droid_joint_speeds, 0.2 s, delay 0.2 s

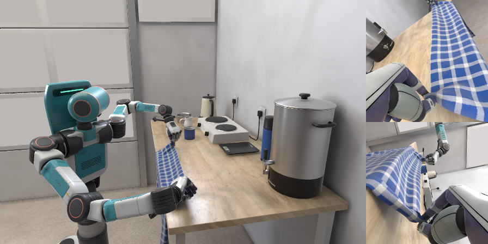R joints 69 6 -28 55 99 -90 -109, 633 65 940, 25 68 -69, -68 63 38, 0, tips 18 45 122, 21 58 122, 4 48 123, -12 48 120, -28 49 106. L joints 87 136 -79 128 118 -57 -33, 239 477 945, -1 0 -100, -94 35 1, 0, tips 18 -49 120, 16 -62 122, 7 -34 72, -8 -28 64, -17 -31 57. Torso joints 298. Camera 1087 -608 1478, -56 78 -28, 82 57 -2

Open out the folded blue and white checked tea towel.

[-0.06, -0.05, 0.12, 0.02, -0.12, -0.06, 0.00, 1.00, 0.000, 0.000, 0.000, 0.000, 0.000, 0.000, 0.000, 0.000, 0.000, 0.000, 0.000, 0.000, 0.000, 0.000, 0.000, -0.08, 0.00, -0.02, 0.00, 0.02, 0.08, -0.04, 1.00, 0.000, 0.000, 0.000, 0.000, 0.000, 0.000, 0.000, 0.000, 0.000, 0.000, 0.000, 0.000, 0.000, 0.000, 0.000, 0.012]
